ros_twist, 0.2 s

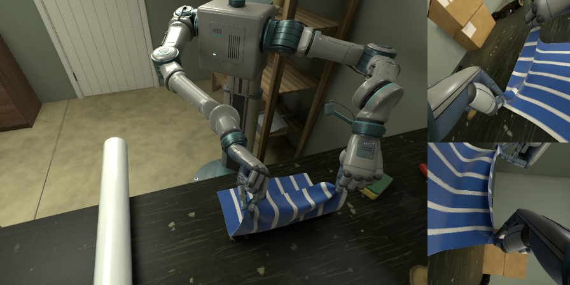R 658 302 948, 83 13 -54, 0 97 24, 0, tips 14 46 123, 16 60 122, 6 39 78, -8 29 64, -17 31 56. L 499 485 942, -1 0 -100, -99 -15 1, 0, tips 16 -44 120, 17 -58 121, 7 -33 70, -8 -29 65, -17 -30 57. Camera 950 369 1410, -65 -34 -68, -46 89 0

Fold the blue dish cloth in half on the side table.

right_twist: {linear: {x: -0.022, y: -0.023, z: -0.026}, angular: {x: -0.21, y: 0.13, z: -0.09}}
right_gripper: {position: 0.000}
right_thumb: {thumb_x: 0.000, thumb_y: 0.000, thumb_z: 0.000}
right_index: {index_x: 0.000, index_y: 0.000, index_z: 0.000}
right_middle: {middle_x: 0.000, middle_y: 0.000, middle_z: 0.000}
right_ring: {ring_x: 0.000, ring_y: 0.000, ring_z: 0.000}
right_little: {little_x: 0.000, little_y: 0.000, little_z: 0.000}
left_twist: {linear: {x: -0.027, y: -0.022, z: -0.020}, angular: {x: -0.03, y: 0.13, z: 0.00}}
left_gripper: {position: 0.000}
left_thumb: {thumb_x: 0.000, thumb_y: 0.000, thumb_z: 0.000}
left_index: {index_x: 0.000, index_y: 0.000, index_z: 0.000}
left_middle: {middle_x: 0.000, middle_y: 0.000, middle_z: 0.000}
left_ring: {ring_x: 0.000, ring_y: 0.000, ring_z: 0.000}
left_little: {little_x: 0.000, little_y: 0.000, little_z: 0.000}
